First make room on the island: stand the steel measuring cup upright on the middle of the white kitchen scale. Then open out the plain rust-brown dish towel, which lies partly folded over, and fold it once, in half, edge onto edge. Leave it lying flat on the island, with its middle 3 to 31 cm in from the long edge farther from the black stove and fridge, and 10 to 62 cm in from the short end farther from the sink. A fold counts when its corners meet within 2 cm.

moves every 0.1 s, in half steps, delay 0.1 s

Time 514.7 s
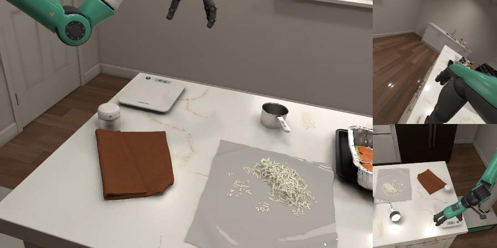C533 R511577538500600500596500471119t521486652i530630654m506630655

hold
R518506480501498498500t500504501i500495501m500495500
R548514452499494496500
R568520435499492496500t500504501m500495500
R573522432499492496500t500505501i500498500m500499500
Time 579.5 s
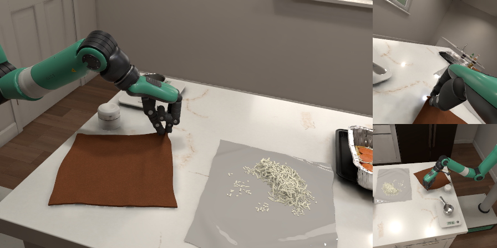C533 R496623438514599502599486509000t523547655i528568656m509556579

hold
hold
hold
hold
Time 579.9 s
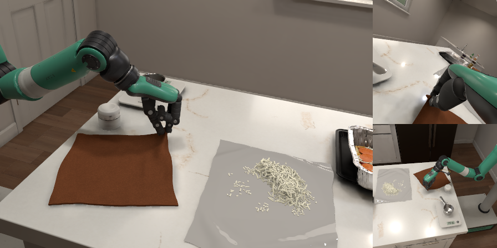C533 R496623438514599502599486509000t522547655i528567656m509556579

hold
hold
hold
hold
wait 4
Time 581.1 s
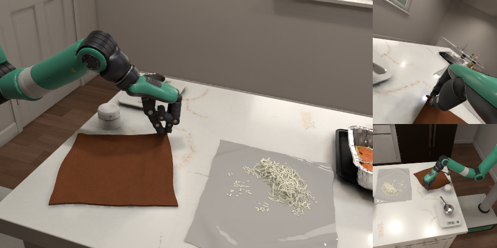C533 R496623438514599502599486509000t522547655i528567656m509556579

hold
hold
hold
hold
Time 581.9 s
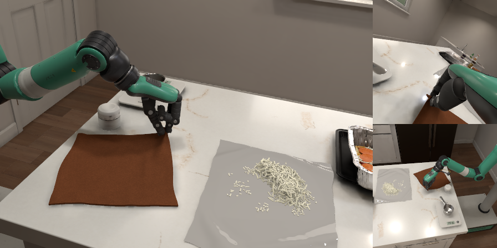C533 R496623438514599502599486509000t521547654i528567656m509556579

hold
hold
hold
hold
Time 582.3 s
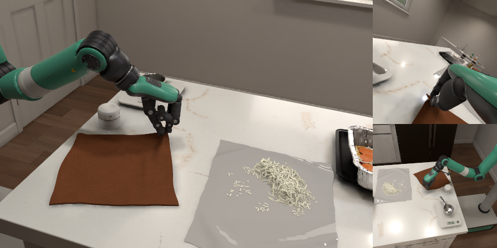C533 R496623438514599502599486509000t520548654i528567656m509556579

R481484501503498484500
R458472500505496470500
R444472500506494464500
R444478500506494464500
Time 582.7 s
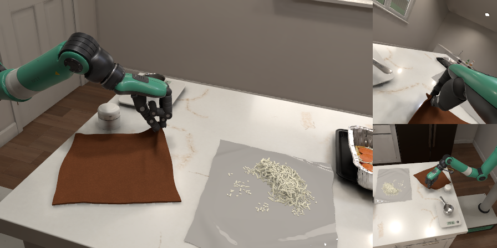C533 R489619438531595505594469511000t518549654i528567656m509556579

R435482501506494464500
R429486502505494464500
R429492502505494464500
R430498502506494464500
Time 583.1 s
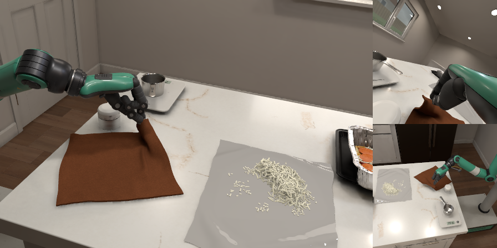C533 R476615439555583510582444514000t516553652i528561654m509556579

R431504500506494464500
R431508500506494464500t507513496
R433510501505494470500t506498501i497504501m500499503
R435512501504496478500m500499507
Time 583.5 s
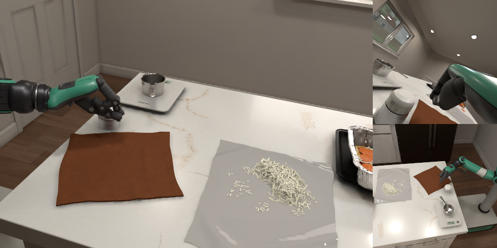C533 R461615439574566517564425514000t516553653i528562655m509555579

R439514503503498489500t505499500i497502500m500499509
R443516504t506501500i499500500m500499508
R445518502t505504499i500497499
R447518503t505505499i501496499m500500501
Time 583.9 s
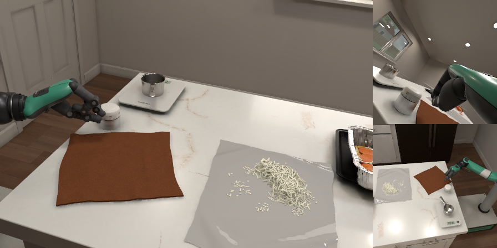C533 R449618440577561518560421513000t517550653i525565655m509554589

R466512502t504504499i501497499m500501498
Ri501498499
Rt504501500i500501500m499500500
Rt503501500i499503501m500500503
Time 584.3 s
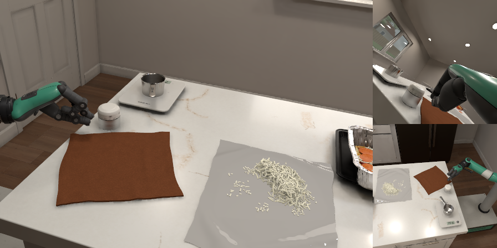C533 R444620440577561518560421513000t517549653i526562654m509555588

Rt503501500m500500504
R507494492498500508500t503499500i499506501
R522482475494500521500t502487501i498516502
R536474465492498533500t502478501i497525502m500500501
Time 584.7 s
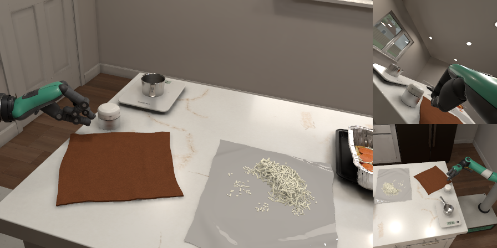C533 R446618438572567517566426515000t520545654i525568656m509555592

R542470458491500537500t501471499i497532499m500500501
R549472454491500537500
R562478447491502537500t500489499i498516497
R574486443492502533500i499504499
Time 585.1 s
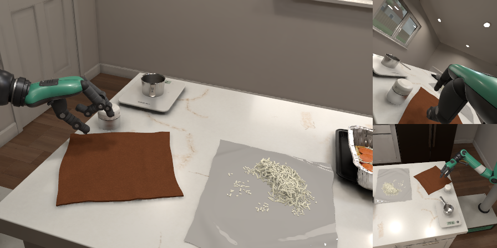C533 R459614426547588511585452519040t521517653i521601655m509555593

R583494439493502529500t501500500i500499499
R590502437494502525500
R592506436495502524500
R592506436493502523500
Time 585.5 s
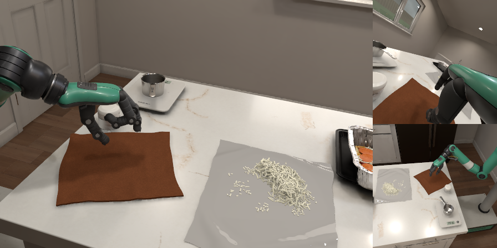C533 R475614413530595508593469520038t522517653i522598654m509555593

R592508438493502523500
R592508438493502523500
R592508436493502523500
R587512440494500521500
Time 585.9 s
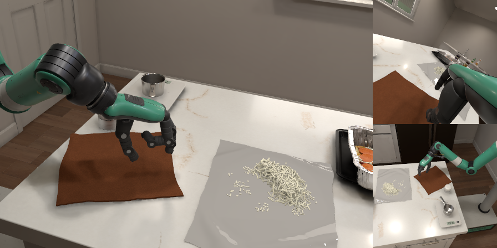C533 R495616399512599504597487519038t522517653i522598654m509555593

R573522451495500517500
R550536465496502513500
R524554482
R506554495
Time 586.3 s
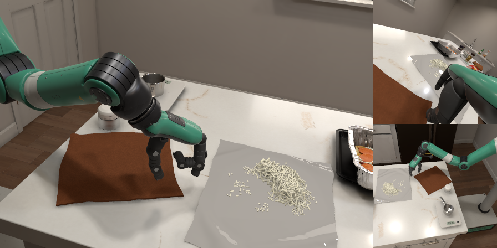C533 R506623391501600502598499519038t522518653i522598654m509555593

R498532501
hold
R498502499
hold
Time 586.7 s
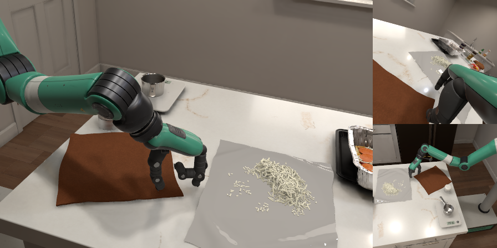C533 R506627391502600501598498519038t522518653i522598654m509555593

R500502500
R500502500t500502500i500498500
R494508500498498499500t500505500i500495500
R488516498498496501500
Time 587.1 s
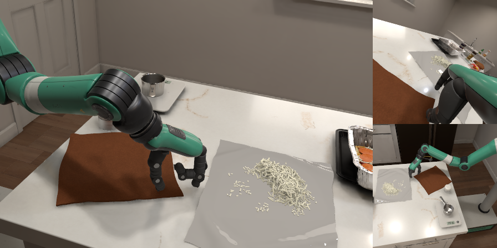C533 R505629391502600500598498520034t522521653i522595654m509555593

R489516497t500504500i500495500
R490512497500498500500t500503500i500496500
R490508497t500503500i501496500
R492506498t500503500i501496500
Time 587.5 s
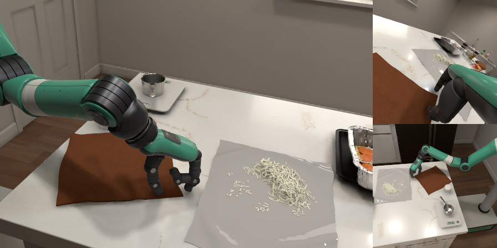C533 R503630390502600500598498521027t522525653i522590654m509555593

R492506500t499502500i500496500
R490506499t499502500i500496500
R490506499t499502500i500496500
R492506500t499501501i500496500
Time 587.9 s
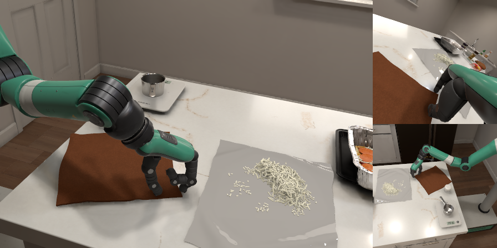C533 R501631390502600500598498521019t522531652i523586655m509555593

R492504500501500496500t500501501i500496500
R490504499502500494500t500501501i500496500
R488504498502500492500t500502500i501496500
R489506497502500492500t500502500i501496500
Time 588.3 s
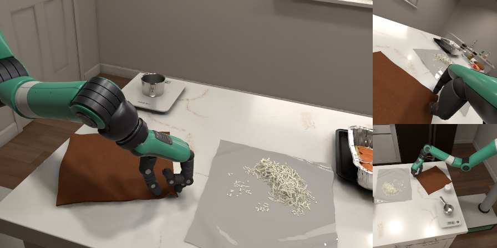C533 R500630390505600501598495521011t521536652i523581655m509555593

R488506498503500489500t500501501i501496500
R488504498504500487500i500496500
R488504498505500485500t500500501i500496500
R488506498503500482500t500501501i500496500
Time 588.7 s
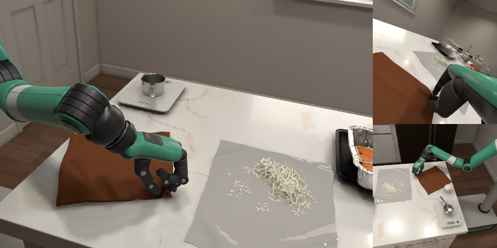C533 R498630389515599503597485521004t522541652i524576655m509555593

Rt500501501i501496500
R496506499501500496500t499501501i500496500
R500506500t500501501i501496500
Rt499502501i500495500
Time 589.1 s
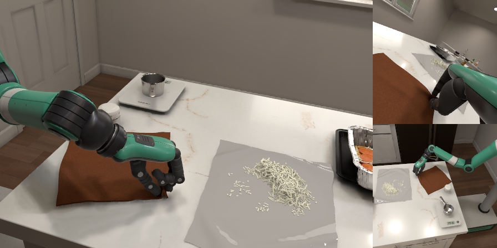C533 R497630389520598503596480521000t522545653i524571655m509555593

Rt500503500i501495500
Rt500504500i501494500
Rt500505500i501493499
Rt500501500i501495499
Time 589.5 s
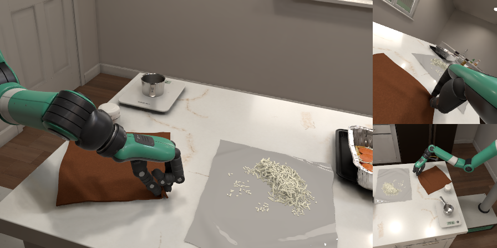C533 R497630389520598503596480521000t522546654i525569656m509555593

R498506499501500498500t500507498i501490497m500500499
R482480497504500487500t501512496i502484495m500499496
R464450494506500473500t501517494i503481493
R452442492506502466500m500500496
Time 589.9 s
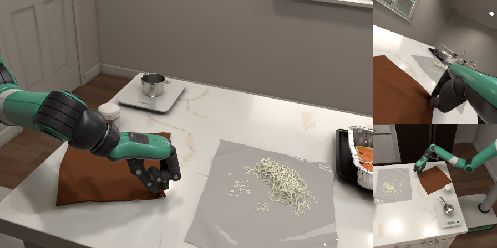C533 R494624388530595505593470520000t522547654i525567656m509554589

R447452490508502467500m500500496
R439466488508500465500m500500496
R433476486508500465500m500500496
R433486488508502467500m500500496
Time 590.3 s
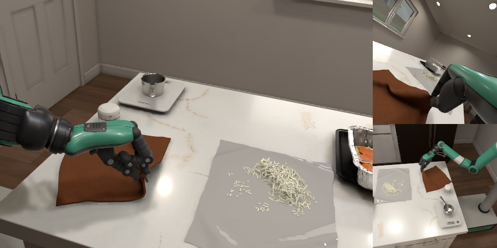C533 R481616386553584510583446517000t521548653i524568656m509554584

R434494489508502467500m500500496
R435500487508500465500m500500497
R437504487508500467500m500501497
R441510489506502475500
